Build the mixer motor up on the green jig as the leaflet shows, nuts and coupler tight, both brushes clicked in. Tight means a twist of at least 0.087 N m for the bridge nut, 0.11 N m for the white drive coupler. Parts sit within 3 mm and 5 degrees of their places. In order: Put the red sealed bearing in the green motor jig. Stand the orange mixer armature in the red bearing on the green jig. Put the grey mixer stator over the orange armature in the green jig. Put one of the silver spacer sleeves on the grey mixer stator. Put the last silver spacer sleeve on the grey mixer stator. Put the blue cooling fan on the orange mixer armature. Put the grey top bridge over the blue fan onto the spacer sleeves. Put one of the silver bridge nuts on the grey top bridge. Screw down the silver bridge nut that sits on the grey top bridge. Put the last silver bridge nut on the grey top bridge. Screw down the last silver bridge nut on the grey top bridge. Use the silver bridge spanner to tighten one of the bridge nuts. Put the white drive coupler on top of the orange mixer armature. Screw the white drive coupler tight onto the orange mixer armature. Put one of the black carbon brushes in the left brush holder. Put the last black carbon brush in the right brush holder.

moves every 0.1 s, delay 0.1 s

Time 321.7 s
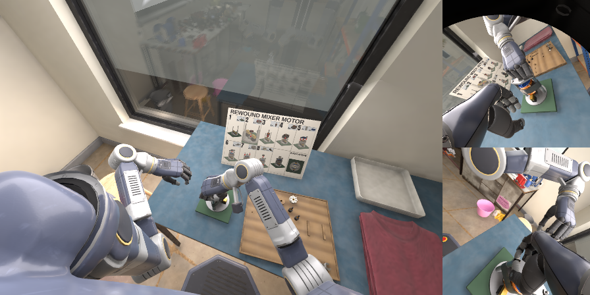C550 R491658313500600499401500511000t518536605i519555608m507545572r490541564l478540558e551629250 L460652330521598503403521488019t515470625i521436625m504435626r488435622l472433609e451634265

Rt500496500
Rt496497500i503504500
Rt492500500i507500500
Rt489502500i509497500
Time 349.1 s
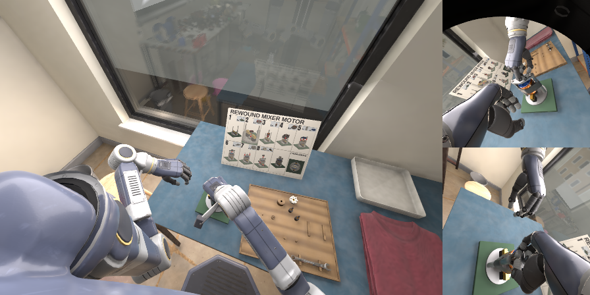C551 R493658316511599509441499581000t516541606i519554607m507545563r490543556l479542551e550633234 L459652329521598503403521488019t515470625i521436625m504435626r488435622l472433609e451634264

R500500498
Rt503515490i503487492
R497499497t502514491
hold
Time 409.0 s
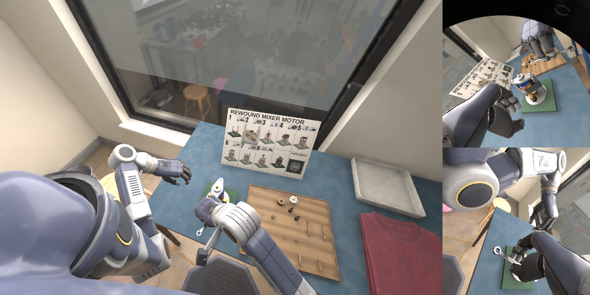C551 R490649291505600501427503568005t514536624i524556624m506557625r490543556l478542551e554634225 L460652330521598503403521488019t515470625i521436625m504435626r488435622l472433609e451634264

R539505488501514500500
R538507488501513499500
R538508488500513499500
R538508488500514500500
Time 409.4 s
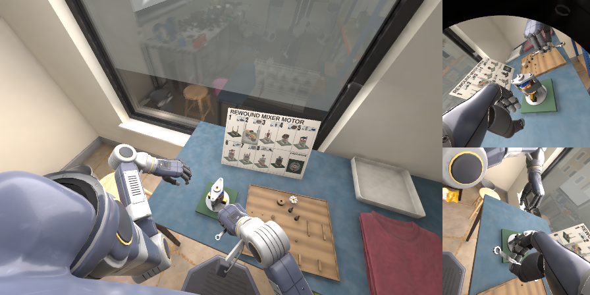C551 R507652286505600501442502581005t514536624i524556624m506557625r490543556l478542551e554631203 L460652330521598503403521488019t515470625i521436625m504435626r488435622l472433609e451634265

R538508488501513499500
R538509489501513499500t504529487i497488495m499486493
R537509490501514499500
R537509489501514499500
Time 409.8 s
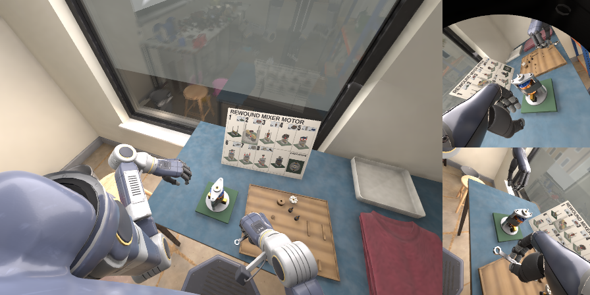C551 R524656281506600501460502592005t514536624i524556624m506557625r490543556l478542551e550624186 L460652330521598503403521488019t515470625i521436625m504435626r488435622l472433609e451634265

R538508488501513500500
R538508488500513500500
R537509489500514499500
R536510489501514499500
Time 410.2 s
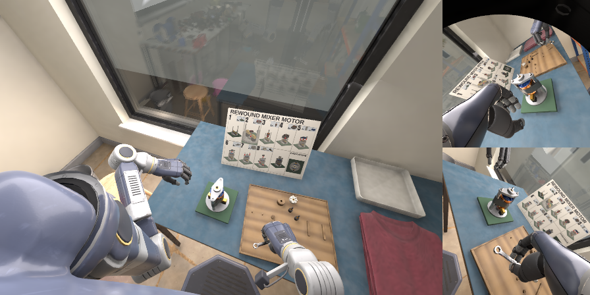C550 R541659277506600500480501598005t514536624i523556624m506556625r490543556l478542551e545616175 L460652330521598503403521488019t515470625i521436625m504435626r488435622l472433609e451634265

R536511488501513499500
R536512489500513499500
R536512490500513500500
R534512491501513500500
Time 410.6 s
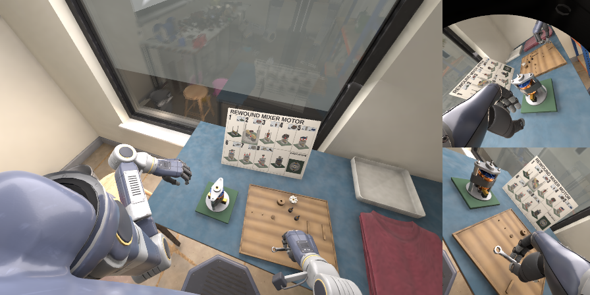C550 R557664272507600499501501600005t514536624i523556624m506556625r490543556l478542551e541611170 L460652330520598503403521488019t515470625i521436625m504435626r488435622l472433609e451634265

R531512492501512499500
R527512493500510499500
R523512493500509499500
R518513495500508499500
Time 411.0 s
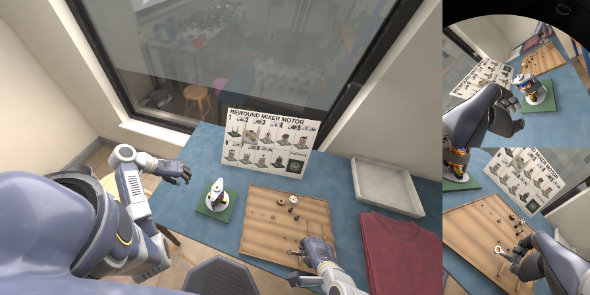C550 R571670268507600499519500598005t514536624i523556624m506556625r490543556l478542551e538611171 L460652330520598503403521488019t515470625i521436625m504435626r488435622l472433609e451634265

R514513496500506499500
R508513497
R503513498500501500500
R501510499
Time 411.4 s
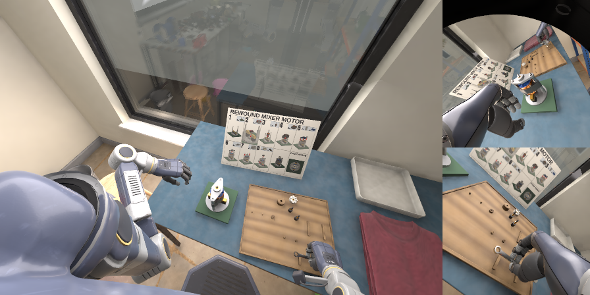C550 R577676266507600498527500596005t514536624i523556624m506556625r490543556l478542551e537612172 L460652330520598503403521488019t515470625i521436625m504435626r488435622l472433609e451634265

R500506499
R500503500
hold
hold
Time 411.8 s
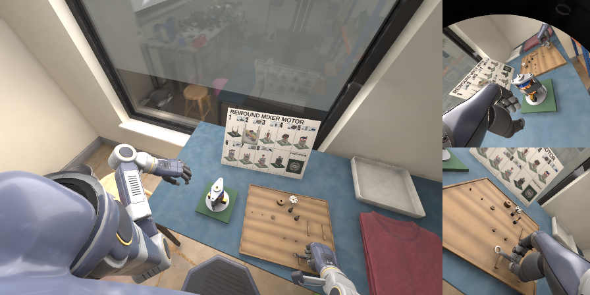C550 R578679266507600498528500596005t514536624i523556624m506556625r490543556l478542551e537613173 L460652330520598503403521488019t515470625i521436625m504435626r488435622l472433609e451634265

hold
hold
hold
R499499499
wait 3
R499502499501500501500
R498503499501499502500
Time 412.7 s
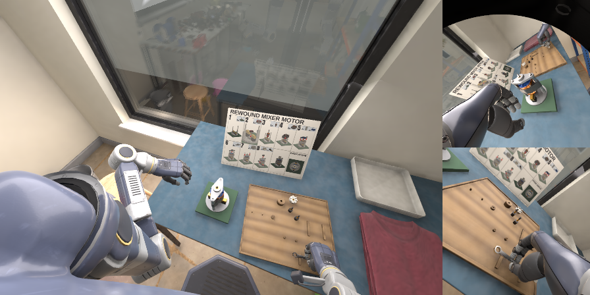C550 R577679266507600498528500596005t514536624i523556624m506556625r490543556l478542551e537613173 L460652330520598503403521488019t515470625i521436625m504435626r488435622l472433609e451634265

R498504499t503529487
R499505499500499500500
R500506499
R500506500
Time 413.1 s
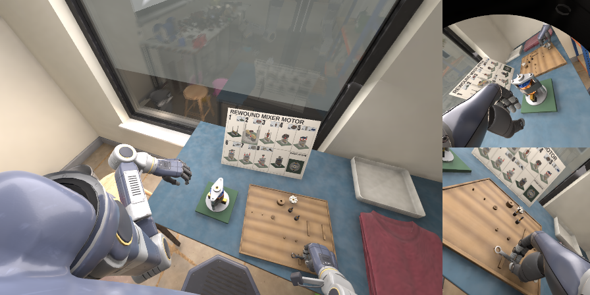C550 R577682266506600499526500596005t514537624i523556624m506556625r490543556l478542551e538613172 L459652330520598503403521488019t515470625i521436625m504435626r488435622l472433609e451634265

R500505500
R500504499
R500503498
R500503499
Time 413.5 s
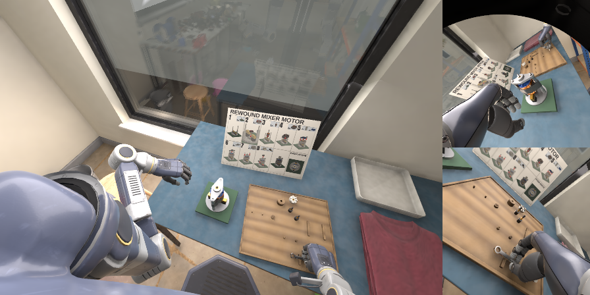C550 R577684266506600499526500596005t514537624i523556624m506556625r490543556l478542551e538613173 L460652330520598503403521488019t515470625i521436625m504435626r488435622l472433609e451634265

R500503499
R500502500
R500502499
R500499499
hold
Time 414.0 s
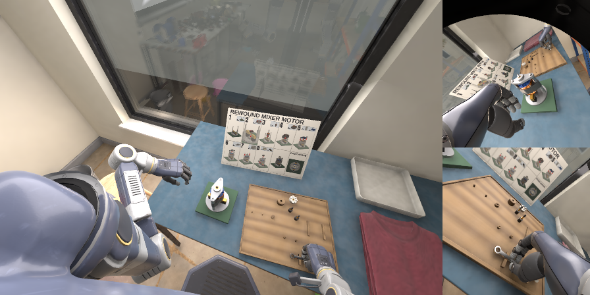C550 R577685266506600499526499596005t514536624i523556624m506556625r490543556l478542551e539613173 L460652330520598503403521488019t515470625i521436625m504435626r488435622l472433609e451634265

hold
hold
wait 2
R500500499t501517494i499494498m500492497
Rt500502500i500499500m500499500
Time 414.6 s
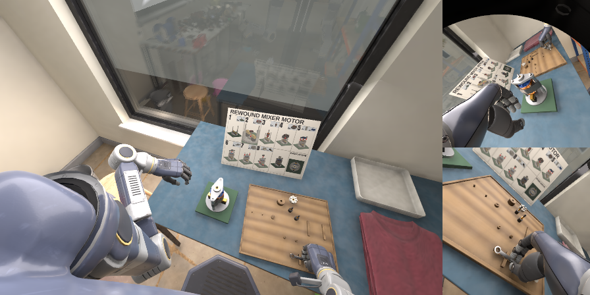C550 R577685266506600499526500596005t514537624i523556624m506556625r490543556l478542551e539613173 L460652330520598503403521488019t515470625i521436625m504435626r488435622l472433609e451634265

Rt500499500i500501500m500501500
Rt500497500i500502500m500502500
Rt500497499i500504499m500504499
Rt500494499i500506500m500506499r500499502l500499501
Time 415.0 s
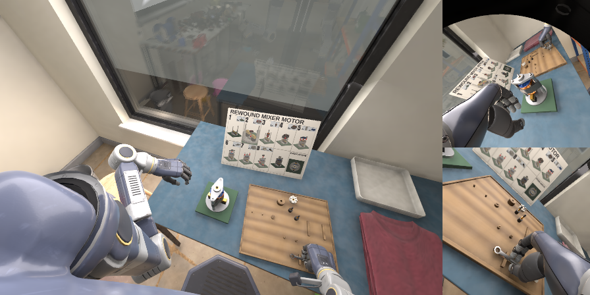C550 R577685266506600499526499596009t514534625i523558625m506558626r490543556l478542551e539613173 L460652330520598503403521488019t515470625i521436625m504435626r488435622l472433609e451634265

Rt501496500i501506501r500499504l500499502
Ri501502501m500503500l501498506
Rr500499506l500499503
Ri500499500l501498505
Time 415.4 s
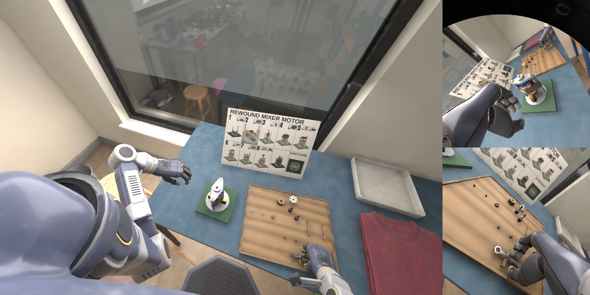C550 R577685266506600499526500596020t515529624i523564625m506564625r490542559l478541553e539613173 L460652330520598503403521488019t515470625i521436625m504435626r488435622l472433609e451634265

R500497499r500500503l500499504
R500492499r500500502l501499503
R500488499r500500502l500500502
R499487500
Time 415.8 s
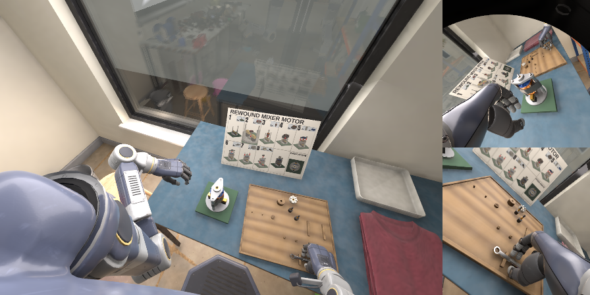C550 R577683266506600499526499596019t515529625i523563625m506564625r490541563l478539558e538613172 L459652330520598503403521488019t515470625i521436625m504435626r488435622l472433609e451634265

R500487501500498500500
R501489503500495500500r500499501
R501490507500492501500
R502489512500489501500
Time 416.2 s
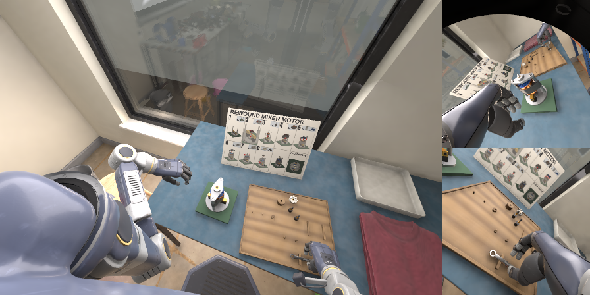C550 R577678267506600499523500597019t515529625i523563625m506564625r490541565l478539559e540613172 L460652330521598503403521488019t515470625i521436625m504435626r488435622l472433609e451634265

R502490517500486501500
R502491520500484501500
R502492522500483500500
R501493523500483500500
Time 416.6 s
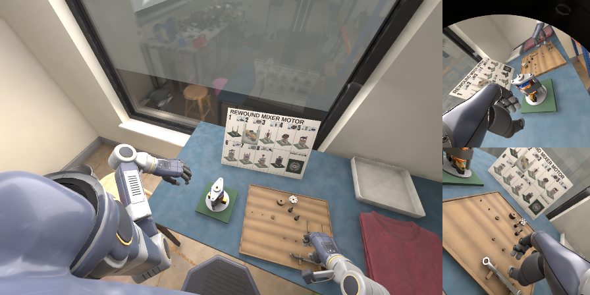C550 R578674274504600500503500600019t515529625i523563625m506564625r490540566l478539559e550617176 L459652330520598503403521488019t515470625i521436625m504435626r488435622l472433609e451634265

R500494523500483501500
R501493524500483501500
R502493525500483500500
R501495524500482500500
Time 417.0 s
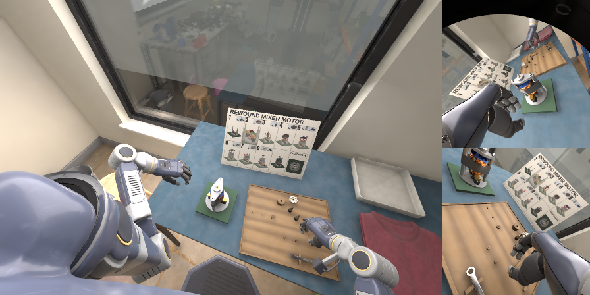C550 R578671285503600501476500597019t515529625i523563625m506564625r490540566l478539559e556626190 L459652330520598503403521488019t515470625i521436625m504435626r488435622l472433609e451634265

R501495524500483501500
R501495524500483500500
R500496523499483500500
R500497522499483501500
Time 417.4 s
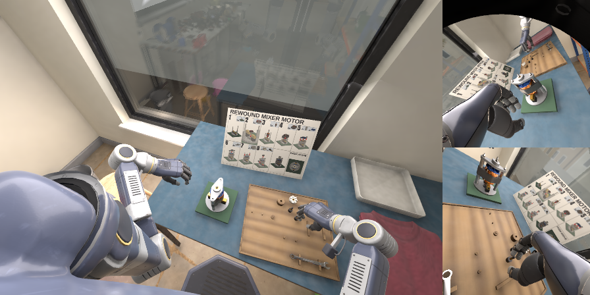C551 R579669296502600502451500587019t515529625i523563625m506564625r490540566l478539559e550634214 L459652330520598503403521488019t515470625i521436625m504435626r488435622l472433609e451634265

R501496523500482501500
R502496525500482500500e495486560
R503497525499483500500
R503499525499483500500
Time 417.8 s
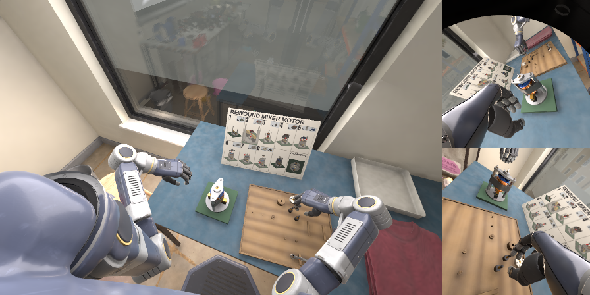C551 R580668307500600501429499571019t515529625i523563625m506564625r490540566l478539559e543630244 L459652330520598503403521488019t515470625i521436625m504435626r488435622l472433609e451634264

R503500523500484500500
R502500520500485500500
R501501517500486500500
R501503515500488500500
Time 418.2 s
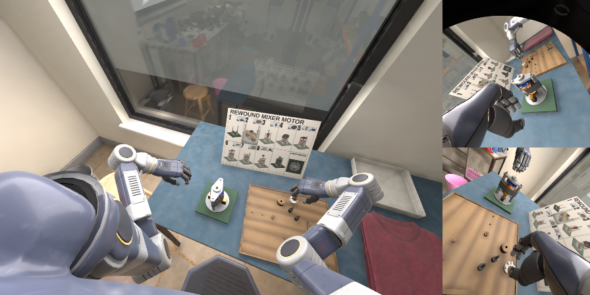C551 R581668317499600500414499551019t515529625i523563625m506564625r490540566l478539559e548624260 L459652329520598503403521488019t515470625i521436625m504435626r488435622l472433609e451634264

R501506511500491500500
R501509505500494500500
R500510501500496499500
R500509499
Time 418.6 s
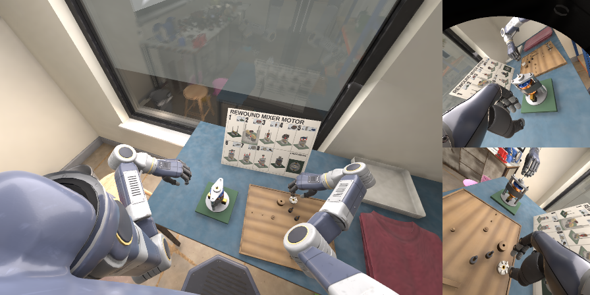C551 R581671322499600499407499537019t515529625i523563625m506564625r490540566l478539559e553620265 L459652329520598503403521488019t515470625i521436625m504435626r488435622l472433609e451634264

R500507499501500500500
hold
hold
hold
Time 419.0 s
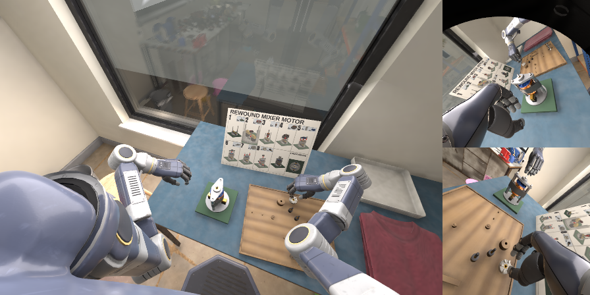C551 R581674323499600500407500536019t515529625i523563625m506564625r490540566l478539559e554621265 L459652329520598503403521488019t515470625i521436625m504435626r488435622l472433609e451634264

Ri500502500
Rt500492502i500512503m499492494
Rt500477502i498525502m499482479
Rt500467500i496534499m500482463
Rt500467497i492530496m501489461
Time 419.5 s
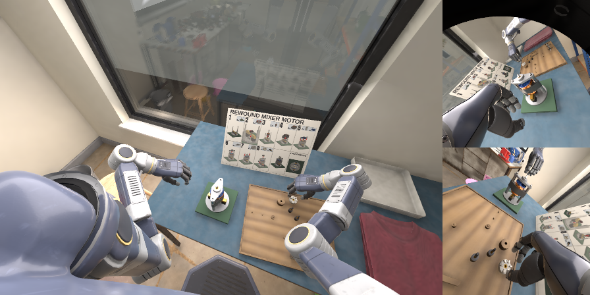C551 R581674323500600500407500536035t515516627i523581628m505551612r490540566l478539559e554621265 L459652329520598503403521488019t515470625i521436625m504435626r488435622l472433609e451634264

Rt500478496i494519496m501497471
Rm500500487
Rm500499494
Ri499501500
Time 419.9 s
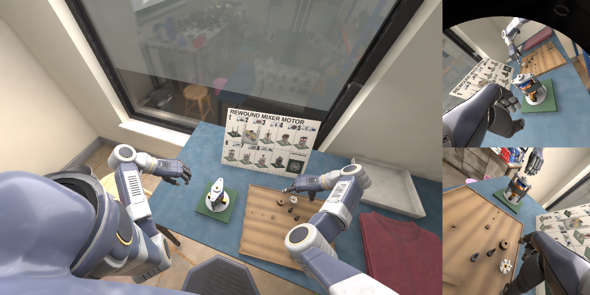C551 R581674323500600500407500536071t515489623i516605624m506544576r490540566l478539559e554621265 L459652329520598503403521488019t515470625i521436625m504435626r488435622l472433609e451634264

R500500499t500508501i499493501
R501506499t500517502i499483502
R503512500t501516501i500488501
R502515500t500513500i500493499
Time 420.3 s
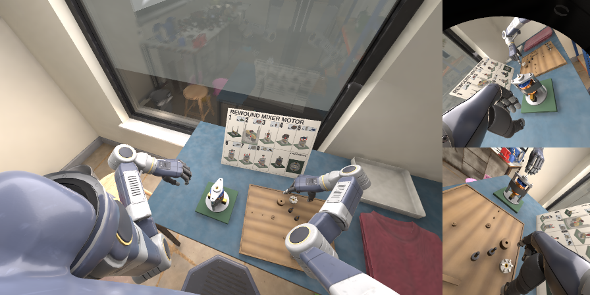C551 R582676323500600500407500536054t515499624i515593627m506543575r490540566l478539559e554621265 L459652329520598503403521488019t515470625i521436625m504435626r488435622l472433609e451634264

R501516500t500511500i500493499
R500515499t500507500i500489500
R500512499t500506500i500488500
R500509500500501499500t500504500i500495500
